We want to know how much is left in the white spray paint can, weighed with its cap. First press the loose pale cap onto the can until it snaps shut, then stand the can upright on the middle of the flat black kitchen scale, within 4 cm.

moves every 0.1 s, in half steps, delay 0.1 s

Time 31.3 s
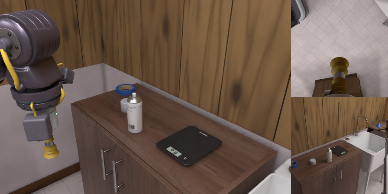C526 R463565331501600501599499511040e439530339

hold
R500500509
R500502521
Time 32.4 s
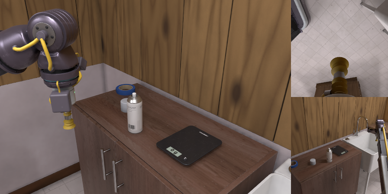C526 R463568362501600500599499512040e438533366

R498512606
R498512606
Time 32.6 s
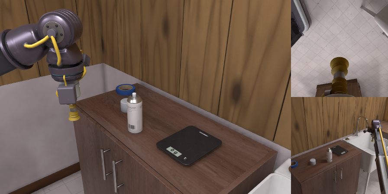C526 R463569372501600500599499512040e438534375

R499512607
R498514610
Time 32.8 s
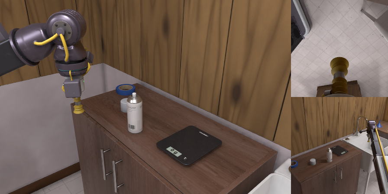C526 R463571382501600500599499511040e437535383

R498512610
R500512609
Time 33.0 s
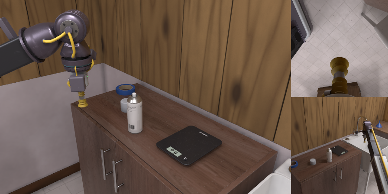C526 R463572393501600500599499512040e437537393

R502510608
R502512608
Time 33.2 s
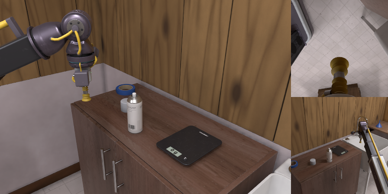C526 R463573403501600500599499511040e438537401

R500512609
R497512608
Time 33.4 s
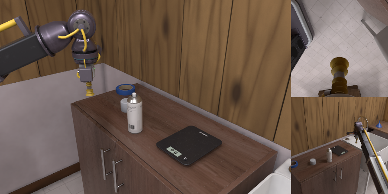C526 R463574413501600500599499511040e438538410

R500510600
R502508588
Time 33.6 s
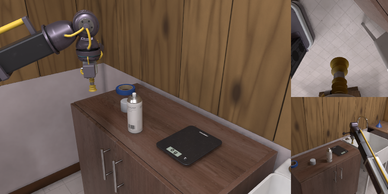C526 R463575423501600500599499511040e438539419

R503506569
R501504552
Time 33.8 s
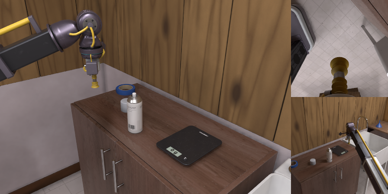C526 R463576431501600500599499512040e438540425

R499502532
hold
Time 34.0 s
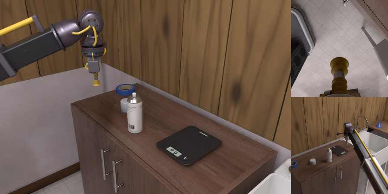C526 R463576434501600501599499511040e438540428

hold
hold
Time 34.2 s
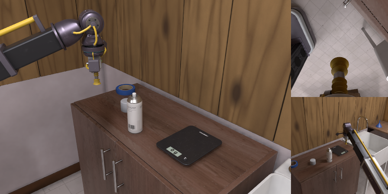C526 R463576435501600501599499511040e438540429

R504504512
R508510527
R515514549
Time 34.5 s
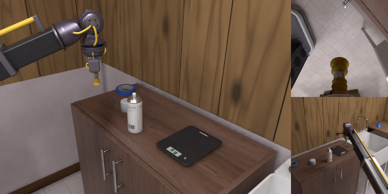C526 R463577436501600501599499511040e439540431

R519518565
R523522585
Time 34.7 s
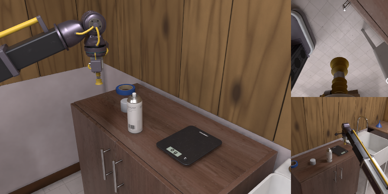C526 R465578441501600501599499511040e441542436

R528528598
R530532606
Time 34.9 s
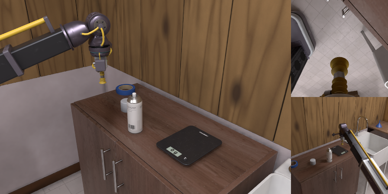C526 R467580449501600501599499511040e443544444

R531532604
R526526590
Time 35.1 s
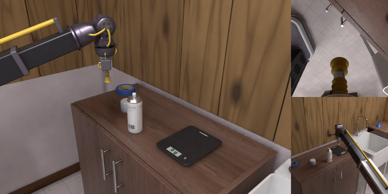C526 R470584459500600501599499512040e447546453

R520522578
R514518559
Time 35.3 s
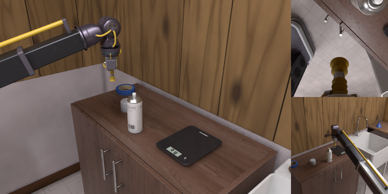C526 R472586468501600500599499511040e449548460

R509512543
R506508524
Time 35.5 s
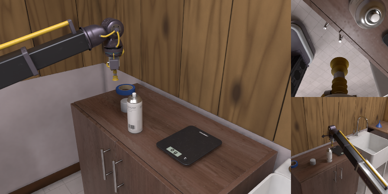C526 R473588473501600501599499512040e450549464

hold
hold
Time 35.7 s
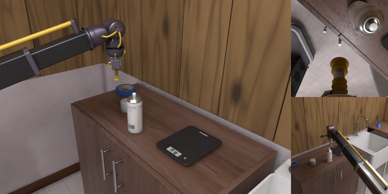C526 R474588475501600501599499511040e450550465

hold
R501504511
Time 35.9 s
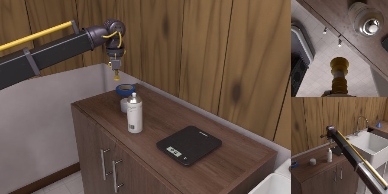C526 R474588475501600501599499511040e450550465

R502508524
R503516544
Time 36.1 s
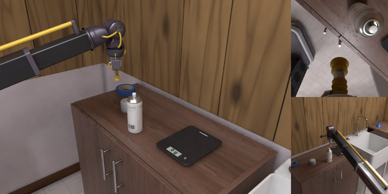C526 R474589477501600501599499511040e451550467

R504522557
R505528572
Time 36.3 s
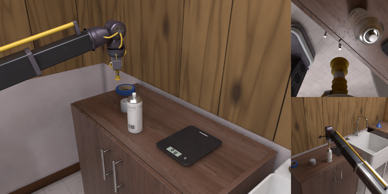C526 R474591482501600501599499512040e451552471

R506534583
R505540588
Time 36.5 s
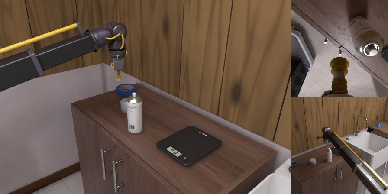C526 R475594490501600501599499512040e452554478

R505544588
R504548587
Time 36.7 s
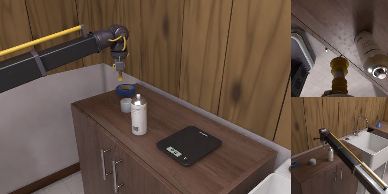C526 R475598498501600501599499512040e453558486

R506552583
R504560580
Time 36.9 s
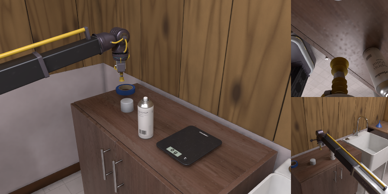C526 R476603506501600501599499512040e454562494

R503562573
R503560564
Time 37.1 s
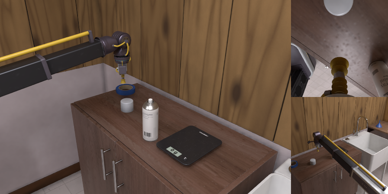C526 R476609513501600501599499511040e454567500

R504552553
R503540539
